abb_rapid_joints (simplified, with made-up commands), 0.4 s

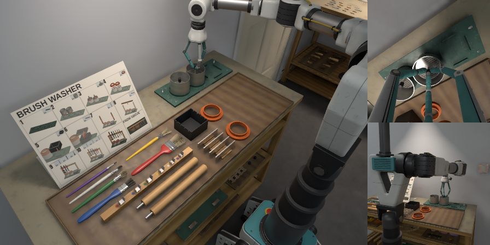R joints 85 21 -86 47 -96 87 -3, 705 -133 96, 0 0 -100, -88 -47 0, 8, tips 0 -12 199, 9 5 198, -8 4 198. Torso joints 385. Base. Camera -28 704 851, 48 -50 -72, -71 -71 2
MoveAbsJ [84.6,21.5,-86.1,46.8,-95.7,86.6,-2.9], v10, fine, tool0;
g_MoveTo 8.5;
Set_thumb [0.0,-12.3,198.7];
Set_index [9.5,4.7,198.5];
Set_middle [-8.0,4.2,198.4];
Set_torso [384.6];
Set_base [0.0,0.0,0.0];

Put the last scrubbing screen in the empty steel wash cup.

MoveAbsJ [83.7,21.3,-86.3,46.6,-96.0,85.6,-2.9], v30, fine, tool0;
g_MoveTo 0.0;
Set_thumb [0.0,-1.4,195.2];
Set_index [-6.2,-3.5,191.9];
Set_middle [8.5,-5.2,190.9];
